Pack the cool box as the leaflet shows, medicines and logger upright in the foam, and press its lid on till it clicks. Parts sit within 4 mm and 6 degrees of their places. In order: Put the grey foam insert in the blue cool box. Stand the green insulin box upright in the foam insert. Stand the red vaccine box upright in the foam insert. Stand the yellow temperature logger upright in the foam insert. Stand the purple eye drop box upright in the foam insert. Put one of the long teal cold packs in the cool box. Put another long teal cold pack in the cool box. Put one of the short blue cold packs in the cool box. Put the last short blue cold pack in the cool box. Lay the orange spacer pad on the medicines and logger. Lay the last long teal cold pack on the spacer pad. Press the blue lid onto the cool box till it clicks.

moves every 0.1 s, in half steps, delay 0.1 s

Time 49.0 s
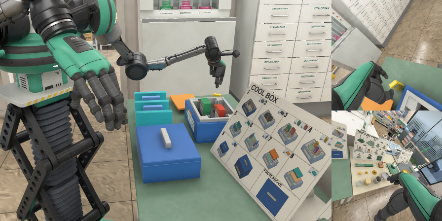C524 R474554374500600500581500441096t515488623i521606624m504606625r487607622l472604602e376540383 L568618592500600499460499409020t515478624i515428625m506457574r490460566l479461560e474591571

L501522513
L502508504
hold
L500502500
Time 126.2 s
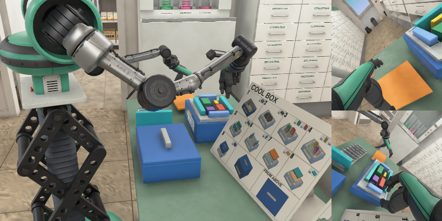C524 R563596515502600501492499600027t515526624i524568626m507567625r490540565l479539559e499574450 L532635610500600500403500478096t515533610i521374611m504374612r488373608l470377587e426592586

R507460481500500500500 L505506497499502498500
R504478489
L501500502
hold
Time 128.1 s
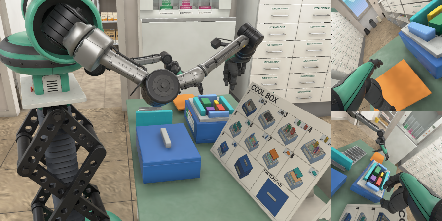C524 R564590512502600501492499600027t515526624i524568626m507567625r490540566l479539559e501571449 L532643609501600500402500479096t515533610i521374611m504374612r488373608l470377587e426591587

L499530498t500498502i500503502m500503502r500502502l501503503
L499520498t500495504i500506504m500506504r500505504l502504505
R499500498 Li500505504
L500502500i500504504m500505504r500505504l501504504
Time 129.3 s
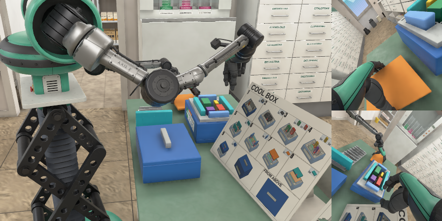C524 R564590512502600501492499600027t515526624i524568626m507567625r490540566l479539559e501572449 L532648609501600500402501478096t516525616i521386620m504387622r487388619l472396602e426591586

L500480500t499473508i499514505m500506500r501503501
L501456502t499472507i499517505m500509501r500505502
L501426502t498475506i499519506m500510502r500507502
L502402499r501507502
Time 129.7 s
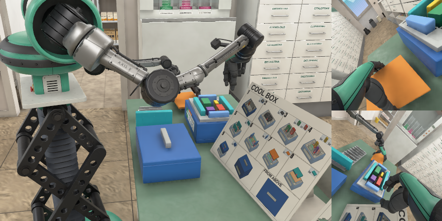C524 R564590512502600501492499600027t515526624i524568626m507567625r490540566l479539559e501572449 L532644609501600500402501479096t516520619i521386619m504386621r488386619l472394601e426591587

L508396483
L516404462r501506502
L528428432499504503500
L536454411t497475506e534486489
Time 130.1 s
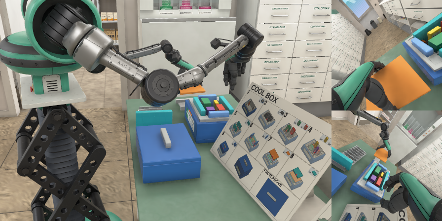C524 R564590512502600501492499600027t515526624i524568626m507567625r490540566l479539559e501572449 L534624606501600500402501478096t516521619i521386620m504387621r488387619l472394601e427589589

L540476400501504502500e535478499
L541486397500506500500e536470507
L543488397e542464505
L542490399500504500500e546466490
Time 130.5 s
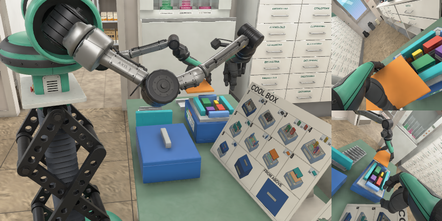C524 R564590512502600501492499600027t515526624i524568626m507567625r490540566l479539559e501572449 L543617583500600500402500482096t515521619i521387620m504387621r488387619l472394601e437583588

L542490399500506500500t497476505i500518505
L541492397498506501500
L539496398498506501500
L537502408499504498500
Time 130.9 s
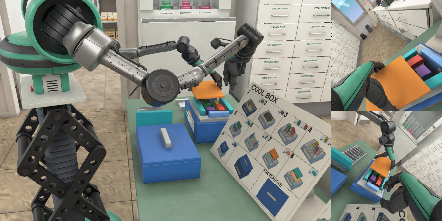C524 R564590512502600501492499600027t515526624i524568626m507567625r490540566l479539559e501572449 L550616565499600500401499485096t515521619i521387620m504387621r488387619l472394601e445579581

L524516438e526484470
L511526471
L504520494e504494505
L499510498500502500500t497478505i499519505m501510502
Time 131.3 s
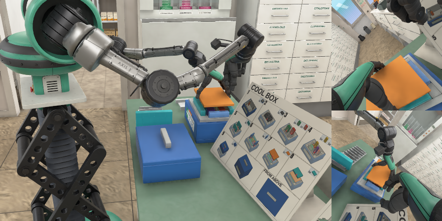C524 R564590511502600501492499600027t515526624i524568626m507567625r490540566l479539559e501572449 L556619551500600500401500487096t515521619i521387620m504387621r488387619l472394601e451576574

hold
L500502500
L502500499
hold
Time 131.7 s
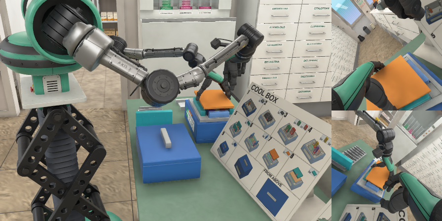C524 R564590512502600501492499600027t515526624i524568626m507567625r490540566l479539559e501572449 L556620551500600500401500488096t515521619i521387620m504387621r488387619l472394601e451575574

hold
hold
L499508498497500499500
L500516496495500498500
L500516496t497479505
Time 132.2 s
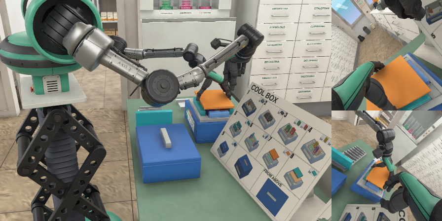C524 R564590512502600501492499600027t515526624i524568626m507567625r490540566l479539559e501572449 L556621550500600499401500488096t515521619i521387620m504387621r488387619l472394601e451576574

L499510498
L499506498
hold
hold
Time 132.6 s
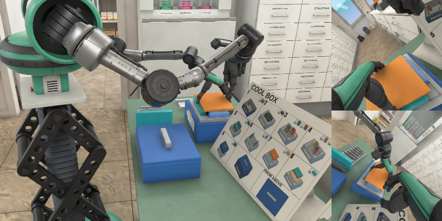C524 R564590512502600501492499600027t515526624i524568626m507567625r490540566l479539559e501572449 L557623550501600498401500488096t515521619i521387620m504387621r488387619l472394601e451576574

L498504501
Lt500484505i499514505m500508502r501505502
Lt499495502i500505502m500503501r500502501
L498506501t500500499i500499500m500499500r500499500
Lt500501499i500499499m500499499r500499499l500499499
Lt500501499i500499499m500498499r500498498l500497498
L498500501t499502499i500499498m500498498r500498498
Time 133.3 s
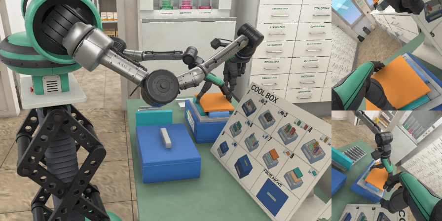C524 R564590512502600501492499600027t515526624i524568626m507567625r490540566l479539559e501572449 L556623550501600498401500488096t515523617i521384619m504385620r488386618l472394601e451576574

L498494501t499505497i500495496m500494496r500493495l500493495
L499478503t500506495i500493494m500493494r500493495l501493495
R496500502t500497500i500502500m500503500 L495460509t498503497i500496497m500496496l500494495
R478506510t500495500i500504500m500505500 L487444528t500500499i500499500m500499499l500495496
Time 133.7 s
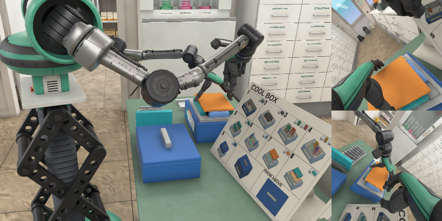C524 R564590512502600501492499600027t515526624i524568626m507567625r490540566l479539559e501572449 L556621550500600498401500488096t515529613i521379613m504378615r488379613l472387596e451576574

R454516519 L479436549l499495496
R428528529 L475434560
R408536538498498501500 L474436558
R398540541 L479448545
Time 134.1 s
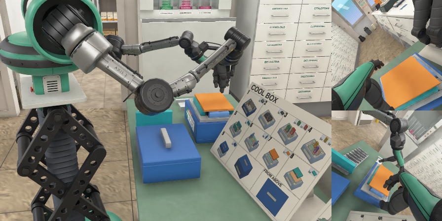C524 R550596517502600501491500600036t515521624i524572626m507572625r490540566l479539559e494580447 L551606562501600498401501488096t514528614i521379614m504378615r488378612l471382591e447576584

R396540541501498502500 L487464528
R396540541501498502500 L493482514
R397540539499498503500e448542497 L498494505
R395544540499498503500 L501498502
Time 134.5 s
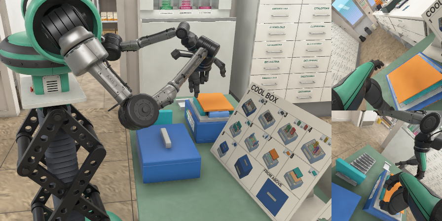C524 R528604526502600500490500599036t515521624i524572626m507572625r490540566l479539559e484590444 L549601566501600498401500488096t514528614i521379614m504378615r488378612l471381591e446575587

R394544542 L500498500
R397542543499498503500
R402538541
R428536531
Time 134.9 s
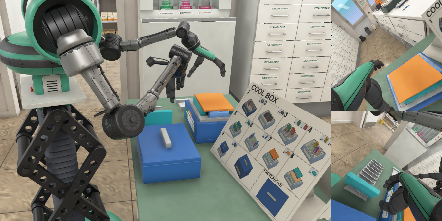C524 R509612534500600500489500599036t515521624i524572626m507572625r490540566l479539559e475595444 L549601566500600498401500488096t514528614i521379614m504378615r488378612l471381591e446575587

R457532517
R482520508
hold
R500502500
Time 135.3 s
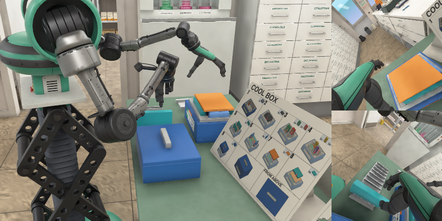C524 R501618537500600500489500599036t515521624i524572626m507572625r490540566l479539559e470598444 L549601566500600498401500488096t514528614i521379614m504378615r488378612l471381591e446575587

hold
hold
hold
R497516499500498500500
R495532498
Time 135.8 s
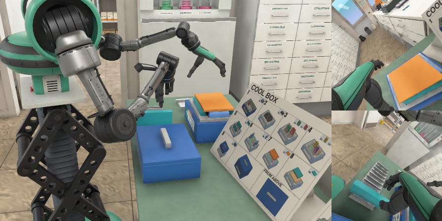C524 R501618537500600500489500599036t515521624i524572626m507572625r490540566l479539559e470598444 L549601566500600498401500488096t514528614i521379614m504378615r488378612l471381591e446575587

R495540498
R497540499
R500538500
R500532500t500503500i500496500m500497500
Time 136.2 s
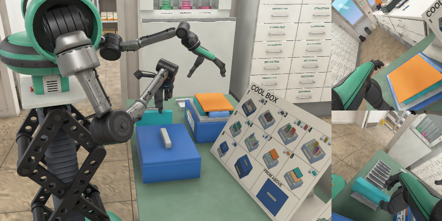C524 R500627537500600500488500599036t515521624i524572626m507572625r490540566l479539559e467599442 L549601566500600498401500488096t514528614i521379614m504378615r488378612l471381591e446575587

R500520500t500505500i500494500m500495500
R499508498t500505500i500494500m500495500
Rt500504500i500494500m500495500
R500500500t500504500i500494500m500495500
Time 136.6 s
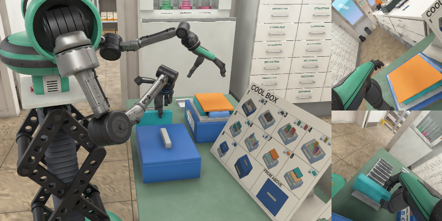C524 R500630537500600500488500599025t515526624i524566626m507567625r490540566l479539559e466599442 L549601566500600498401500488096t514528614i521379614m504378615r488378612l471381591e446575587

Rt500504500i500493500m500495500
Rt500504500i500493499m500494500
Rt500499500i500498499m500494500
Rm500494500
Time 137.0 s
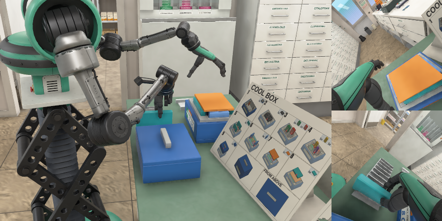C524 R500630537500600500488500599017t515528625i524560626m507561626r490540566l479539559e466599442 L549601566500600498401500488096t514528614i521379614m504378615r488378612l471381591e446575587

Rt500509498i499495499m499498499
Rt501522494i498489497m499494496r500500498l500500498
Rt503531489i497485495m499489494r500500497l501500497
Rt503531488i497483493m499487493r500500497
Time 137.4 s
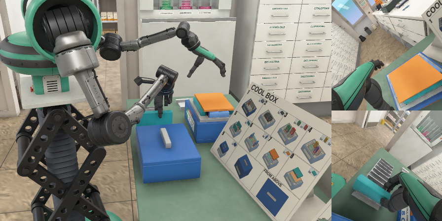C524 R500630537500600500488500599015t515529624i524559626m506559625r490540565l479539558e466599442 L549601566500600498401500488096t514528614i521379614m504378615r488378612l471381591e446575587

Rm499486493r500500497l501501497e508496494
Ri496482493r500500497e534480478
Rr500500497l500500498e554466464
Rr500500497l500500498e560456463 L500498500
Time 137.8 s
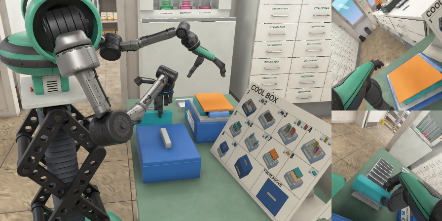C524 R500630537500600500488500599014t515530624i525559626m507559625r491540561l479540555e472595438 L549601566500600498401500488096t514528614i521379614m504378615r488378612l471381591e446575587

Re558454469
Rr500501498l500501498e556452474
R500496500e552452478 L499498498t501498502i500503502m500502502r500504502l500502502
R501474497 L499484494500494500500t501496504i500505504m500504504r500506504l500504504
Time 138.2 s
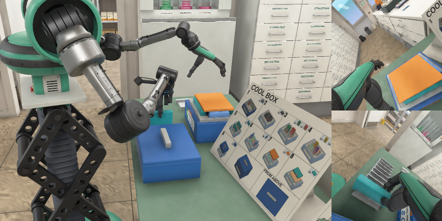C524 R500630537500600499488501599014t515530624i524559626m507559625r491540558l479540552e484586433 L549601566500600498401500488096t514528614i521379615m504378615r488378612l471382591e446575587

R501450493506504499500r499501499l500501499 L502466486500486500500t501496503m500505504
R502440479522514501500 L502444475502474499500r500502502l500503502
R503440459537524503500 L501426464502466499500t500498500
R504446447547530502500m499487494r500501499 L502412457503460501500i500503501m500502500
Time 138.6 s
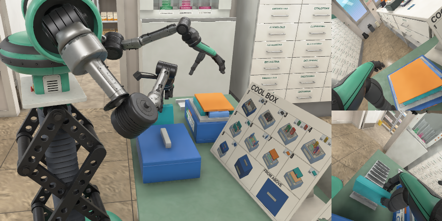C524 R500623536501600506492494600014t515530624i524558626m506559625r490541557l479541551e484583427 L550595564501600498403500478096t515524617i521384618m504383620r488383616l471386595e449573585

R503450446552532498500e442444384 L503408454503458501500t500501500i500501500m500500499e549446462
R507454448552532494500 L503412459503460501500t501500501e547432469
R513454457553532491500 L504420465503464501500m500499500e542424476
R522456472553532486500 L503440477501472502500t500499500i500499500e533432485
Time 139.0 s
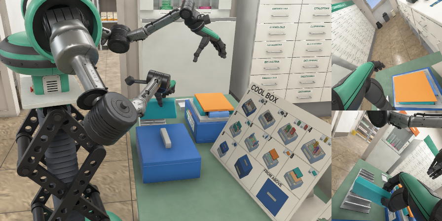C524 R502611526507591540514459590014t514530624i524558626m507559626r490542556l478542551e473572404 L550577554501600499413501450096t515523617i521385619m504384619r488383616l471386595e458562578

R534456482552534483500t506530488m499486493r500501499 L502460486501482502500e521448493
R548458493549534482500 L501478493500490500500
R561458503548534480500 Le503480503
R574458517548536476500 L500498500
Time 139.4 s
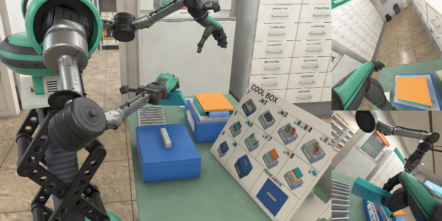C524 R511600522532566568526425560014t514530624i524558626m507560626r490543556l478542551e453579401 L551567550501600500422501437096t515522618i521384619m504383619r488383616l471386595e463551576

R581460528547536472500 Le500488509
R589462540544534471500 L498500501
R594460547543532469500
R592460548538532467500t507531488
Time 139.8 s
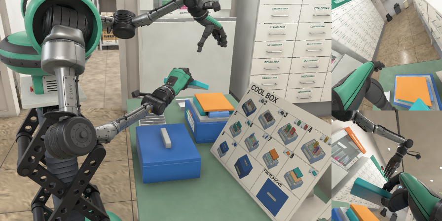C524 R527592527557537574522407530014t513530624i524558626m507560626r490543556l478542551e448592415 L551567550501600500422501438096t515522618i521384619m504384619r488383616l471386595e463549577

R585464547532530470500
R563472537524522476500
R540478525517514484500
R520488515508508490500
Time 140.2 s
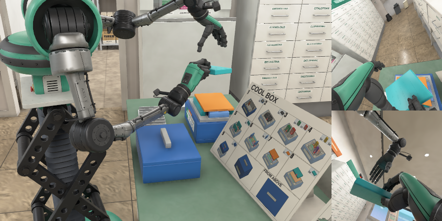C524 R546583535575506566504400505014t514530624i524558626m507559626r490543556l478542551e455601438 L551567551501600500422501438096t515522618i521384619m504384619r488383616l471386595e463549577

Rt508531488
R501498502
hold
hold
